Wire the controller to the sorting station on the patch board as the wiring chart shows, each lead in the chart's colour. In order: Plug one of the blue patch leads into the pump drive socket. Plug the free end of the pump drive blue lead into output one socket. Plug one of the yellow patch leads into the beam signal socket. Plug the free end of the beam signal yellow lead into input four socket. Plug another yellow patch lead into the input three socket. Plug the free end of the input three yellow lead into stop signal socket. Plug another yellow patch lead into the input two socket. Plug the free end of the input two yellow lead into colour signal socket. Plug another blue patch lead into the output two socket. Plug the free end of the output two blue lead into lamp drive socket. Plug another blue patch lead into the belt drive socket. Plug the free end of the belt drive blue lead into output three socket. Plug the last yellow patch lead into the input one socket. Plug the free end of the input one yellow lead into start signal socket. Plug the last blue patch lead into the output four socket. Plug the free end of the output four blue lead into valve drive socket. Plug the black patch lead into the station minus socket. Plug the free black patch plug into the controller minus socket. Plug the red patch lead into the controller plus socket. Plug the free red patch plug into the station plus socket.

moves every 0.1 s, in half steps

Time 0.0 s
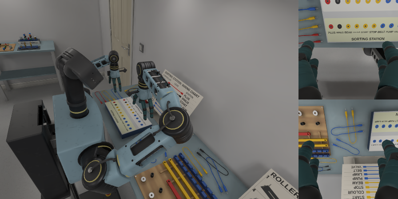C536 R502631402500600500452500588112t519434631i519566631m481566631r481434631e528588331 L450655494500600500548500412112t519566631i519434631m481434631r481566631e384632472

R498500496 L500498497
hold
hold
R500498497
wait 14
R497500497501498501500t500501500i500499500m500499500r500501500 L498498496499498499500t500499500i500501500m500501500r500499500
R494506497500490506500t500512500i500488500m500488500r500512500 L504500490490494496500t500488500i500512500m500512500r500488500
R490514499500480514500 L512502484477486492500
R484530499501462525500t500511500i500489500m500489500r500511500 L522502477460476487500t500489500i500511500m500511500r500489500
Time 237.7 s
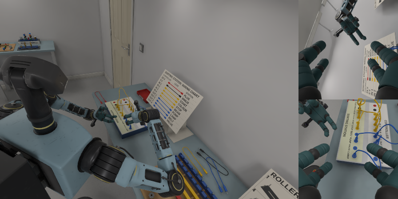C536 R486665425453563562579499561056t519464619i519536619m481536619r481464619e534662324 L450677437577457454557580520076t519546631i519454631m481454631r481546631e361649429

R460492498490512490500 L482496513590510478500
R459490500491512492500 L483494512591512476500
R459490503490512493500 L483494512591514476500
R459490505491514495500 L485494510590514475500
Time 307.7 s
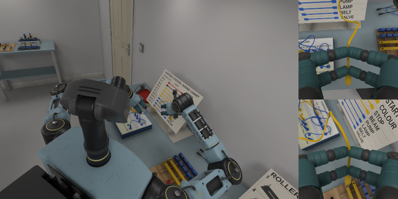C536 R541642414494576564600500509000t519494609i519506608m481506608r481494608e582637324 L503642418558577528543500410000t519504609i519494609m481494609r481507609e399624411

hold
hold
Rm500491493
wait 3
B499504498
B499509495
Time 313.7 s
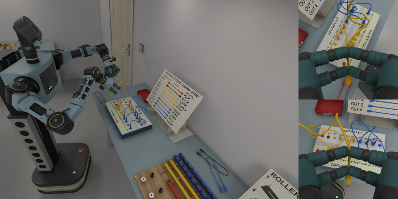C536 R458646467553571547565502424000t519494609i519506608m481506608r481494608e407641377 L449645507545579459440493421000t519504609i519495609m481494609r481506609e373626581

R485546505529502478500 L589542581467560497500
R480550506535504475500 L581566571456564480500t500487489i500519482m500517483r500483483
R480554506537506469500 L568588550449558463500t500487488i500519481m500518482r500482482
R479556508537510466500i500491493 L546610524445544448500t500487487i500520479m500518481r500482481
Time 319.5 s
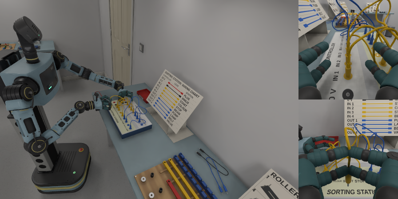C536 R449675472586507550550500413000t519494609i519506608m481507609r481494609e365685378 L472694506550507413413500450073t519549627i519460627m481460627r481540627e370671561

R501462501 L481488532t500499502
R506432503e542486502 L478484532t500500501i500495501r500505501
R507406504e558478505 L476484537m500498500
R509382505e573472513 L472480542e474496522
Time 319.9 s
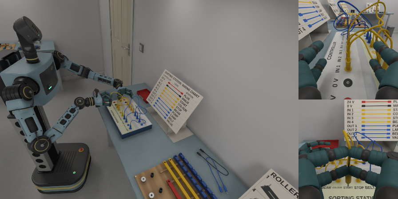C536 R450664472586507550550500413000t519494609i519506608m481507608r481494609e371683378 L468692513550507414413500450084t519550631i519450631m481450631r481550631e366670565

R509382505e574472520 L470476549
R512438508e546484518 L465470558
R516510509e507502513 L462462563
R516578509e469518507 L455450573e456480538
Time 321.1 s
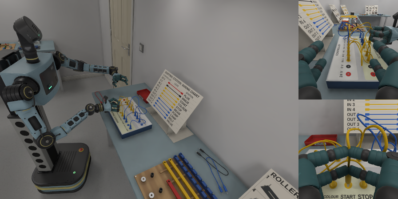C536 R463685480586507550550500413000t519495609i519506608m481506608r481494609e368689392 L455673537550507414413500450084t519550631i519450631m481450631r481550631e351663579

R533506517i500482482m500481481r500519481e525496529 L492478509
R521500509e519496518 L494486503
Rt500512489i500483484m500482483r500518483e512498508
Rt500510492i500487489m500485488r500514487
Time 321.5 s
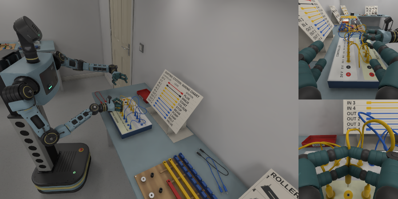C536 R467686482586507550550500413000t519495608i519505608m481506608r481494609e371688396 L454670539550507414413500450084t519550631i519450631m481450631r481550631e350662580

Rt500507495i500491493m500489492r500510492
Ri500492494m500490493
R497500497i500491493
R488506492t500507495
R480514486e465512505
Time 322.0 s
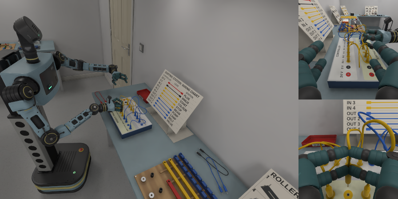C536 R467686482586507550550500413000t519495609i519506608m481507609r481494609e371688395 L454670539550507413413500450084t519550631i519450631m481450631r481550631e350662580

R484518488
R493518496
R501514501
R504512501
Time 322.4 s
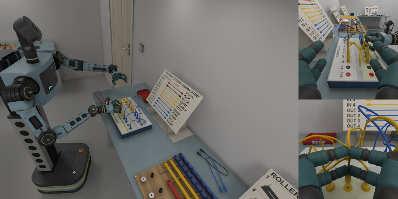C536 R465689481586507550550500413000t519495609i519506608m481507609r481494609e366690397 L454670539550507413413500450084t519550631i519450631m481450631r481550631e350662580

R501510499
R497508497
R490506496
R487506493
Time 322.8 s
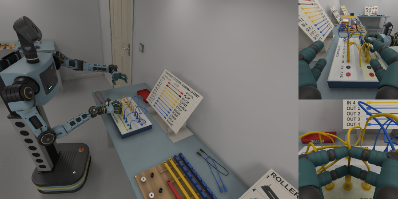C536 R465691481586507550550500413000t519495609i519506608m481507609r481494609e365691398 L454670539550507413413500450084t519550631i519450631m481450631r481550631e350662580

R489510495t500507494i500490492m500489491r500511491
R491514495t500509493i500488490m500487489r500513489
R494520497t500510491i500486488m500485487r500515487
R497522497t500511490i500485486m500484485r500516485
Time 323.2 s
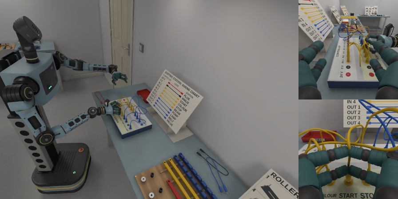C536 R464692481586506550550500413000t519495609i519506608m481507609r481494609e363691398 L454670539550507413413500450084t519550631i519450631m481450631r481550631e350662580

R497526497t500512489i500483484m500482483r500518483e478506520
R497528494t500513488i500482482m500481481r500519480e477508522
R498522496e481506518
hold
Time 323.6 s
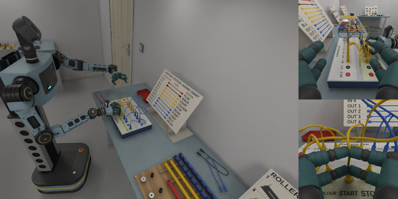C536 R464694481586506550550500414000t519495609i519505608m481507609r481494609e360692401 L453670539550507413413500450084t519550631i519450631m481450631r481550631e350662580

hold
hold
R498514496
R498508496
R498500496
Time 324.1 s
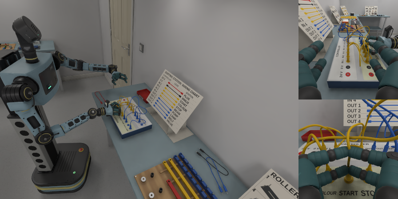C536 R464694481586506550550499414000t519495608i519505608m481507609r481494609e361692401 L453670539550507413413500450084t519550631i519450631m481450631r481550631e350662580

R498496496
hold
R497498497
Rt500508492i500488488m500486486r500514486
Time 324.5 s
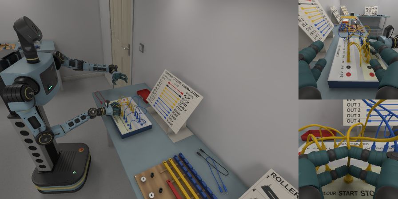C536 R464694481586507550550500413000t519495608i519505608m481507609r481493609e361692400 L454670539550507413413500450084t519550631i519450631m481450631r481550631e350662580

Rt500498498i500499497m500498496r500502495
Rt500491500i500508501m500507500r500493499
Rt500490501i500510502m500509500r500491500
Rt500491501i500510501m500509501r500491501
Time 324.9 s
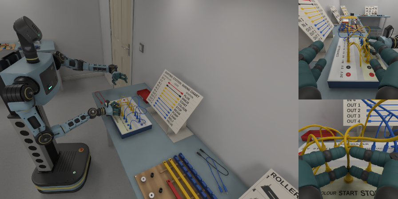C536 R464694480586507550550500413007t519488608i519511608m481511608r481489608e360692400 L454670539550507413413500450084t519550631i519450631m481450631r481550631e350662580

Rt500496501i500505501m500505501r500495501
Rt500500501i500501500m500501500r500499500
Rt500495500i500506500m500507500r500493500
R491498495t500485505i500515506m500516506r500484506
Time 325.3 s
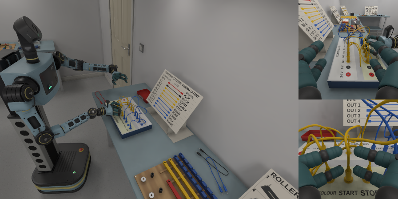C536 R464694480586507550550500413016t519484610i519516609m481516609r481484609e361692400 L454670539550507413413500450084t519550631i519450631m481450631r481550631e350662580

R487496490t500476516i500527520m500528520r500472520 L497498497t500495500i500506500m500506500r500494500
R478496488t500476520i500526521m500526521r500474521 L493496487501500501500t500489491i500512489m500512489r500488489
R476494485m500518516 L486492474t500489489i500512488m500513488r500488488
R474492484m500518509r500481509 L478488457506500503500t500492494i500509497m500509497r500491497
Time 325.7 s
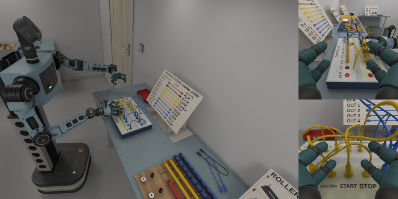C536 R461693479586507550550500413070t518457629i519543629m481531628r481469628e358692398 L453669537550507413413500450064t519540625i519460625m481460625r481540625e349662580

R470490482t500497503m500521505r500478505 L470484441507500504500t500489498i500518496m500518496r500482496
R465486478m500522502r500478502 L462478423510498507500t500498499i500502500m500502500r500498500
R461484477m500516500r500484500e474498470 L456474409513498510500t500492497i500513495m500513495r500487495
R454478473m500501498r500500498e471494464 L452470402516498509500t500487494i500519491m500519491r500481491
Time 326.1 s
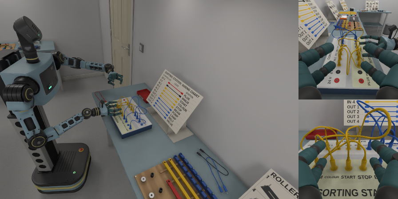C536 R455691475586507550550500413076t519454631i519546631m481552633r481448633e354692393 L447666525550514415414499449048t519533622i519469622m481469622r481531622e344657584

R447476469m500495498r500506498e466492460 L450470398517498511500t500501499i500498499m500498499r500502499
R441470466m500493499r500507499e461490457 L452470397517498511500t500498498i500503498m500503498r500497498
R435464461e455486452 L454474394519498512500t500511500i500483501m500483501r500517501
R427452455e450480445 L459474392522500512500
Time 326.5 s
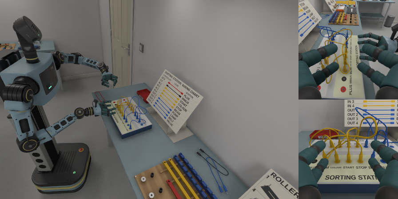C536 R445687470586507550550500413076t518454631i519546631m481547631r481453631e347690385 L439662507550527418415499448039t519530619i519475619m481475619r481526619e344647588

R425442451500500500500e454472435 L463476391523500513500
R456444448494498503500e501462421 L469476391523498513500
R500452442486492509500e558446401 L474478388523496513500
R542470427469480518500e623398366 L480480387523496513500
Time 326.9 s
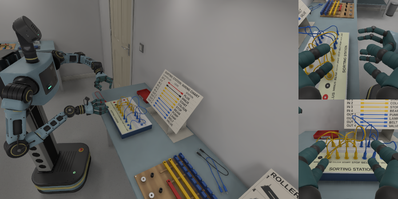C536 R436677461585511551551498414076t518454631i519546631m481546631r481454631e346684371 L433659488548542423415499447056t519536619i519464619m481464619r481536619e356646586

R561482412451468528500 L483482387524496515500
R568490402437462537500 L481482389523496513500
R568492396432462540500t500503498i500496496m500497497r500504497 L478480392523496513500
R565490399429462543500t500510488i500486484m500487484r500514484 L476480392520496514500
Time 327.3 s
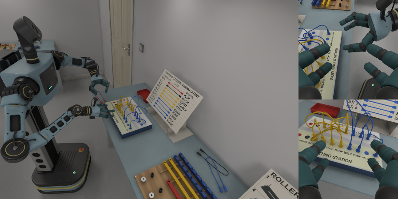C536 R448677446568545558570483430074t519455631i519545631m481545631r481455631e370654349 L431656468545557431416499445056t519536619i519464619m481464619r481537619e377652572

R564488406429458543500t500514484i500483482m500485483r500516483 L476480392520496514500
R561488415428454545500t500514484i500486485m500486484r500514484 L476482389519496512500
R559490420429452546500t500510488i500491489m500490489r500509489 L478482389520498511500
R561492420428452547500t500509492i500492493m500492492r500508492 L478484392517498511500
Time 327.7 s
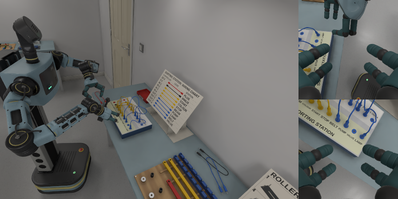C536 R459677429539581543589479459041t519471614i519528613m481529614r481472614e384644351 L427653448541568440418500443056t519536619i519464619m481464619r481537619e395648550

R564494417428454547500t500508496i500492496m500492496r500508496 L479484395516498509500
R563496419433460542500t500501499i500499499m500499499r500501499 L479486406512498508500
R556496423442466533500t500507496i500490495m500491495r500509495 L481486419509500505500
R543496436457476522500t500503498i500496498m500496498r500504498 L483488440e511476436
